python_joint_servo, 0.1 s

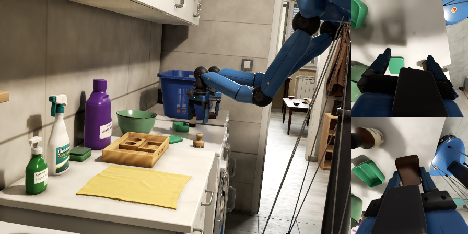R joints -25 38 58 0 -95 76, 601 23 102, 0 0 -100, -78 -62 0, 54. L joints 5 19 90 0 -109 -109, 544 259 108, 0 0 -100, -97 23 0, 94. Torso joints 780. Base. Camera -462 1979 479, 54 -82 -18, -82 -56 7
right.servo_j([-0.430, 0.664, 1.004, -0.003, -1.665, 1.329])
right.gripper.move(0.054)
left.servo_j([0.092, 0.333, 1.569, -0.002, -1.899, -1.895])
left.gripper.move(0.094)
torso.move(0.780)
base.move(0.000, 0.000, 0.000)

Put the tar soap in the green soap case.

right.servo_j([-0.429, 0.678, 0.975, -0.002, -1.652, 1.328])
right.gripper.move(0.049)
left.servo_j([0.093, 0.341, 1.550, -0.002, -1.892, -1.895])
base.move(0.010, 0.000, 0.020)
